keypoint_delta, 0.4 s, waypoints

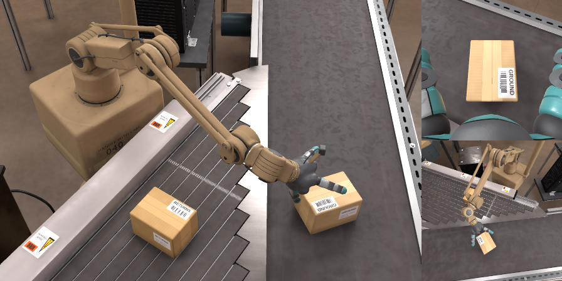R 298 1240 948, 72 65 26, 0 38 -93, 133, tips 0 -90 114, 78 45 113, -78 45 113. Camera 1417, -1 75 66, 100 1 0

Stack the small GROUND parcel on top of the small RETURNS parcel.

R510527503493517496483509493t500501500i500500500m500500500
